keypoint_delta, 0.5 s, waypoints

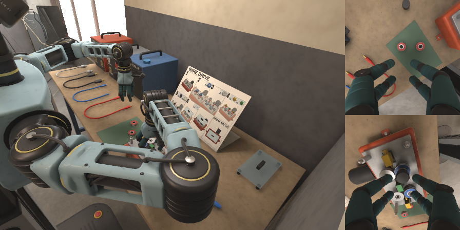R -51 506 492, -7 99 11, -93 -2 -38, 36, tips 19 -26 131, 19 26 131, -19 26 131, -19 -26 131. L -197 454 767, 0 100 0, 1 0 -100, 28, tips 19 22 131, 19 -22 131, -19 -21 131, -19 22 131. Base. Camera 1456, 3 58 81, 100 -6 0

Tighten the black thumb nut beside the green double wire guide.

R497500501450500513517500440t500500500i500500500m500500500r500500500 L500500500500500495500500504t500500500i500499500m500500499r500499500 B500500500
